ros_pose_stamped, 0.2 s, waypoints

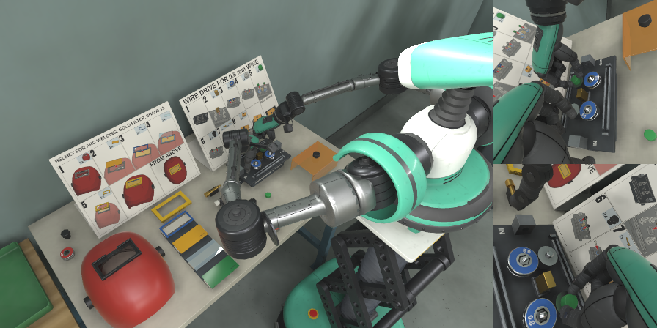R 520 102 92, 0 0 -100, 68 73 0, 7, tips 15 30 124, 16 59 125, 6 45 62, -10 43 56, -22 42 50. L 432 224 156, 0 1 -100, -60 80 0, 36, tips 15 -12 124, 15 -81 126, 6 -44 74, -10 -40 66, -21 -39 59. Base. Camera -219 730 1032, 55 -41 -73, -60 -80 0
right_pose: {position: {x: 0.5203, y: 0.1021, z: 0.0919}, orientation: {x: 0.368, y: 0.930, z: -0.001, w: 0.001}}
right_gripper: {position: 0.0071}
right_thumb: {thumb_x: 0.0149, thumb_y: 0.0301, thumb_z: 0.1242}
right_index: {index_x: 0.0159, index_y: 0.0592, index_z: 0.1252}
right_middle: {middle_x: 0.0063, middle_y: 0.0452, middle_z: 0.0624}
right_ring: {ring_x: -0.0103, ring_y: 0.0427, ring_z: 0.0557}
right_little: {little_x: -0.0220, little_y: 0.0418, little_z: 0.0505}
left_pose: {position: {x: 0.4323, y: 0.2245, z: 0.1558}, orientation: {x: -0.314, y: 0.949, z: 0.003, w: 0.002}}
left_gripper: {position: 0.0356}
left_thumb: {thumb_x: 0.0151, thumb_y: -0.0121, thumb_z: 0.1243}
left_index: {index_x: 0.0151, index_y: -0.0815, index_z: 0.1256}
left_middle: {middle_x: 0.0063, middle_y: -0.0438, middle_z: 0.0741}
left_ring: {ring_x: -0.0098, ring_y: -0.0401, ring_z: 0.0661}
left_little: {little_x: -0.0212, little_y: -0.0386, little_z: 0.0592}
base: {forward: 0.0000, left: 0.0000, turn_left: 0.000}

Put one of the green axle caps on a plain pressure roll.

right_pose: {position: {x: 0.5204, y: 0.1022, z: 0.0920}, orientation: {x: 0.368, y: 0.930, z: -0.001, w: 0.001}}
right_gripper: {position: 0.0000}
right_thumb: {thumb_x: 0.0164, thumb_y: 0.0371, thumb_z: 0.1222}
right_index: {index_x: 0.0169, index_y: 0.0537, index_z: 0.1232}
right_middle: {middle_x: 0.0062, middle_y: 0.0452, middle_z: 0.0624}
right_ring: {ring_x: -0.0105, ring_y: 0.0430, ring_z: 0.0556}
right_little: {little_x: -0.0216, little_y: 0.0418, little_z: 0.0504}
left_pose: {position: {x: 0.4326, y: 0.2245, z: 0.1556}, orientation: {x: -0.314, y: 0.949, z: 0.003, w: 0.002}}
left_thumb: {thumb_x: 0.0154, thumb_y: -0.0128, thumb_z: 0.1242}
left_index: {index_x: 0.0151, index_y: -0.0816, index_z: 0.1256}
left_middle: {middle_x: 0.0063, middle_y: -0.0436, middle_z: 0.0737}
left_ring: {ring_x: -0.0100, ring_y: -0.0404, ring_z: 0.0657}
left_little: {little_x: -0.0209, little_y: -0.0386, little_z: 0.0592}
base: {forward: 0.0000, left: -0.0001, turn_left: 0.000}
